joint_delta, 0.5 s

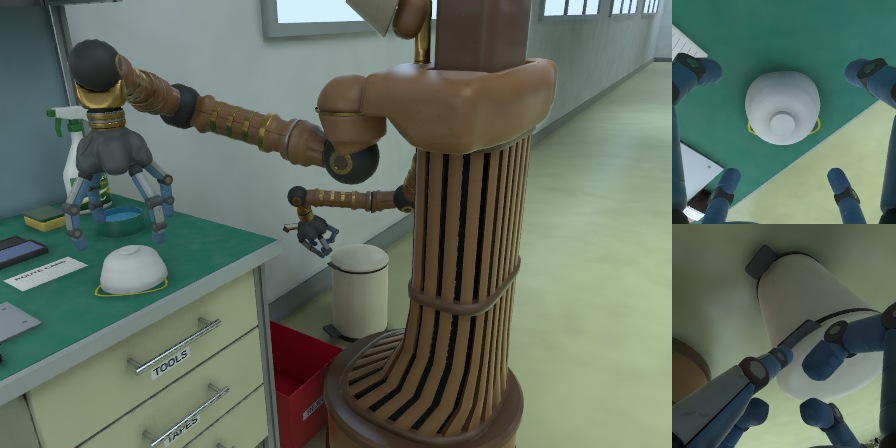R joints 52 40 -83 91 29 -111 144, 617 -332 422, -14 -31 -94, -38 -86 34, 15, tips 0 0 179, 34 0 132, 0 35 132, -34 0 132. L joints 11 101 67 114 -110 -106 -39, 287 687 967, 0 -1 -100, 0 -100 1, 159, tips 0 89 179, 90 0 179, 0 -90 179, -90 0 179. Torso joints 46. Camera -544 1182 1307, 54 -75 -37, -82 -58 -2

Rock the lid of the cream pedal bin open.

R493479472405467588487499t500500500i500500500m500500500r500500500 L500494586528546581499488t500498500i493500500m500507500r507500500
